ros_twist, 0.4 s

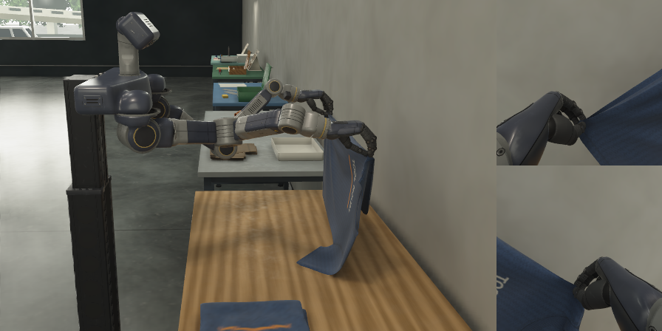R 725 -283 1209, 59 -2 -80, 80 -2 60, 0, tips 16 46 122, 19 61 126, 4 57 125, -12 52 122, -27 53 109. L 745 320 1209, 60 -2 -80, -80 2 -60, 0, tips 17 -45 122, 22 -60 126, 4 -59 125, -12 -53 122, -27 -54 109. Base. Camera 298 -1649 1572, 7 96 -28, 100 -7 1

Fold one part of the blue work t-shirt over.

right_twist: {linear: {x: 0.062, y: 0.009, z: 0.121}, angular: {x: 0.00, y: -0.16, z: 0.02}}
right_gripper: {position: 0.000}
right_thumb: {thumb_x: 0.000, thumb_y: 0.000, thumb_z: 0.000}
right_index: {index_x: 0.000, index_y: 0.000, index_z: 0.000}
right_middle: {middle_x: 0.000, middle_y: 0.000, middle_z: 0.000}
right_ring: {ring_x: 0.000, ring_y: 0.000, ring_z: 0.000}
right_little: {little_x: 0.000, little_y: 0.000, little_z: 0.000}
left_twist: {linear: {x: 0.045, y: 0.009, z: 0.121}, angular: {x: 0.00, y: -0.16, z: 0.02}}
left_gripper: {position: 0.000}
left_thumb: {thumb_x: 0.000, thumb_y: 0.000, thumb_z: 0.000}
left_index: {index_x: 0.000, index_y: 0.000, index_z: 0.000}
left_middle: {middle_x: 0.000, middle_y: 0.000, middle_z: 0.000}
left_ring: {ring_x: 0.000, ring_y: 0.000, ring_z: 0.000}
left_little: {little_x: 0.000, little_y: 0.000, little_z: 0.000}
cmd_vel: {linear: {x: 0.000, y: 0.000}, angular: {z: 0.000}}
